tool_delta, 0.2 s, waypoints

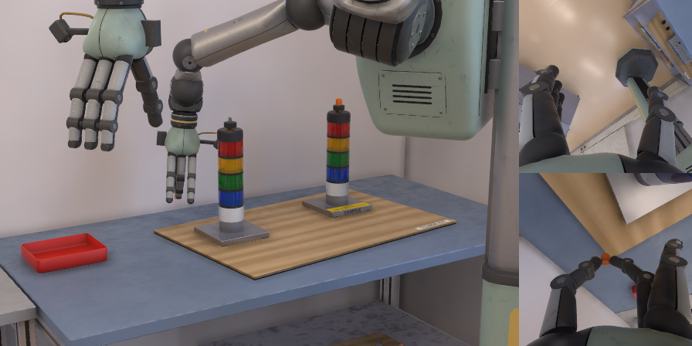R -186 511 1902, -10 99 -4, 13 -3 -99, 12, tips 0 -15 145, 23 90 140, 0 14 146, -23 88 141. L -170 203 1068, 0 100 0, 40 0 92, 126, tips 0 76 145, 23 -74 147, 0 -74 147, -23 -74 147. Base. Camera 608, 0 24 97, 100 0 0

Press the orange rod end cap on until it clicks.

R512498445502500515488t500505498i500501498m500492497r500502498 L500500500500500500500 B500500500
